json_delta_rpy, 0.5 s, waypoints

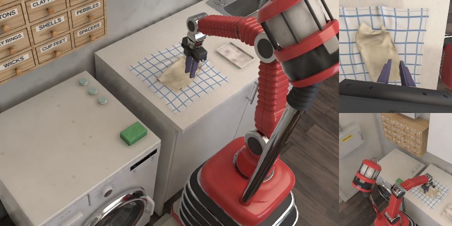R 499 -76 966, -1 0 -100, -98 20 1, 27. Camera -255 931 2120, 42 -50 -76, -69 -72 10

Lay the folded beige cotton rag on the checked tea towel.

{"arm": {"position": {"x": -14.2, "y": 45.5, "z": -7.4}, "rotation": {"roll": 0.3, "pitch": 0.3, "yaw": 23.9}, "grip": 0.19}}
